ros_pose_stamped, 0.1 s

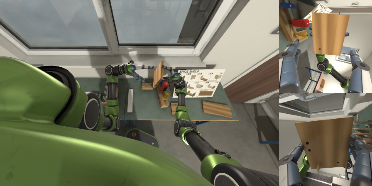R 543 69 385, -25 93 26, -7 25 -97, 113, tips 0 -64 146, 12 66 147, -12 66 147. L 483 142 401, 29 -91 -31, 6 -30 95, 126, tips 0 75 145, 12 -74 147, -12 -74 147. Base. Camera 93 27 893, 43 19 -88, 40 -92 0
right_pose: {position: {x: 0.5426, y: 0.0686, z: 0.3855}, orientation: {x: -0.604, y: -0.079, z: 0.105, w: 0.786}}
right_gripper: {position: 0.1130}
right_thumb: {thumb_x: 0.0000, thumb_y: -0.0637, thumb_z: 0.1462}
right_index: {index_x: 0.0115, index_y: 0.0663, index_z: 0.1469}
right_middle: {middle_x: -0.0115, middle_y: 0.0665, middle_z: 0.1471}
left_pose: {position: {x: 0.4829, y: 0.1421, z: 0.4006}, orientation: {x: 0.800, y: 0.110, z: 0.100, w: 0.581}}
left_gripper: {position: 0.1261}
left_thumb: {thumb_x: 0.0000, thumb_y: 0.0751, thumb_z: 0.1455}
left_index: {index_x: 0.0115, index_y: -0.0740, index_z: 0.1466}
left_middle: {middle_x: -0.0115, middle_y: -0.0740, middle_z: 0.1466}
base: {forward: 0.0000, left: 0.0000, turn_left: 0.000}

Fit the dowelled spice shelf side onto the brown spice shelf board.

right_pose: {position: {x: 0.5425, y: 0.0686, z: 0.3858}, orientation: {x: -0.604, y: -0.079, z: 0.105, w: 0.786}}
right_gripper: {position: 0.0981}
right_thumb: {thumb_x: 0.0000, thumb_y: -0.0174, thumb_z: 0.1445}
right_index: {index_x: 0.0115, index_y: 0.0265, index_z: 0.1481}
right_middle: {middle_x: -0.0115, middle_y: 0.0271, middle_z: 0.1484}
left_pose: {position: {x: 0.4789, y: 0.1163, z: 0.3994}, orientation: {x: 0.789, y: 0.100, z: 0.077, w: 0.601}}
left_thumb: {thumb_x: 0.0000, thumb_y: 0.0752, thumb_z: 0.1454}
left_index: {index_x: 0.0115, index_y: -0.0741, index_z: 0.1465}
left_middle: {middle_x: -0.0115, middle_y: -0.0741, middle_z: 0.1465}
base: {forward: 0.0000, left: 0.0001, turn_left: 0.000}
